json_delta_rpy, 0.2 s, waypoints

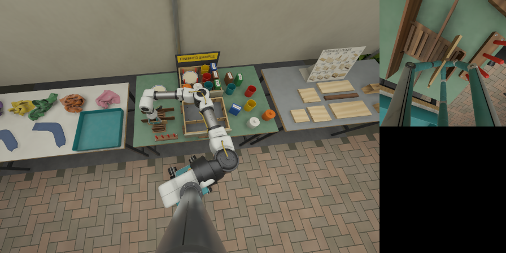R 551 36 83, 0 0 -100, -94 34 0, 2, tips 0 -9 198, 4 5 197, -4 5 198. Base. Camera 48 -29 1079, 32 -16 -93, -44 -90 0

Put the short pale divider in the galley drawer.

{"arm": {"position": {"x": 0.2, "y": -0.2, "z": 36.6}, "rotation": {"roll": 0.0, "pitch": 0.1, "yaw": 0.0}, "grip": 0.03, "thumb": {"thumb_x": 0.0, "thumb_y": 14.6, "thumb_z": -5.5}, "index": {"index_x": -13.5, "index_y": -10.0, "index_z": -6.0}, "middle": {"middle_x": 14.6, "middle_y": -11.0, "middle_z": -7.5}}, "base": {"forward": 0.0, "left": -0.1, "turn_left": 0.0}}
